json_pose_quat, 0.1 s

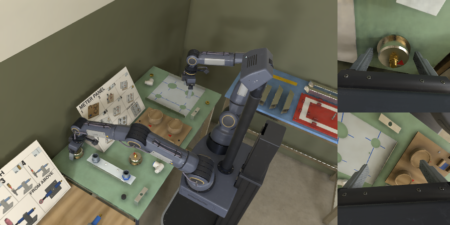R 352 -227 221, 0 0 -100, -57 82 0, 110. L 696 352 25, 22 5 -97, -19 98 0, 87. Base. Camera -79 997 1296, 28 -65 -70, -87 -48 10
{"right": {"position": [0.352, -0.227, 0.221], "rotation": [0.002, 0.298, -0.954, -0.001], "gripper": 0.110}, "left": {"position": [0.696, 0.352, 0.025], "rotation": [0.115, -0.097, 0.989, 0.013], "gripper": 0.087}, "base": [0.000, 0.000, 0.000]}

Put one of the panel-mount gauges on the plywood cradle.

{"right": {"rotation": [0.002, 0.297, -0.955, -0.001]}, "left": {"rotation": [0.116, -0.096, 0.989, 0.013], "gripper": 0.051}}
